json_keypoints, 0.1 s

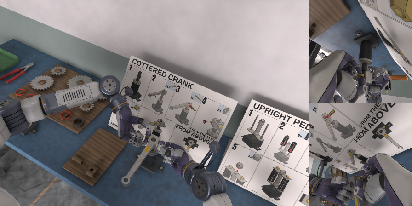R 565 -34 124, -2 100 0, 77 1 -64, 0, tips 18 35 106, 19 55 108, 6 45 62, -10 43 56, -22 42 51. L 561 -4 129, -4 -100 -2, 47 -3 88, 3, tips 17 -33 106, 18 -57 109, 6 -44 74, -10 -40 66, -21 -39 59. Base. Camera 109 -196 775, 66 28 -70, 48 -87 10
{"right": {"points": [567.0, -153.6, 124.3, 557.0, -33.8, 130.7, 572.3, -33.5, 117.8], "thumb": [18.1, 35.1, 106.1], "index": [19.3, 55.0, 108.1], "middle": [6.1, 45.0, 62.3], "ring": [-9.8, 42.6, 55.8], "little": [-21.9, 41.7, 51.2]}, "left": {"points": [565.5, 115.5, 130.8, 566.6, -4.8, 139.0, 555.9, -4.1, 118.9], "thumb": [17.4, -32.7, 106.4], "index": [18.4, -57.1, 108.7], "middle": [6.3, -43.9, 74.3], "ring": [-9.9, -40.0, 65.7], "little": [-21.3, -38.8, 59.3]}, "base": [0.0, 0.0, 0.000]}

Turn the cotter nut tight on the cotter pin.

{"right": {"points": [566.4, -153.7, 124.7, 556.4, -33.8, 131.1, 571.7, -33.5, 118.3], "thumb": [18.6, 40.9, 103.4], "index": [20.2, 48.3, 104.5], "middle": [6.1, 44.7, 63.1], "ring": [-10.0, 42.1, 56.3], "little": [-21.4, 41.3, 51.5]}, "left": {"points": [566.0, 115.4, 130.9, 566.6, -4.8, 138.3, 557.1, -4.3, 120.2], "thumb": [18.4, -37.5, 103.8], "index": [19.4, -52.3, 105.1], "middle": [6.3, -43.9, 71.3], "ring": [-9.9, -40.5, 63.2], "little": [-20.9, -39.3, 56.8]}}
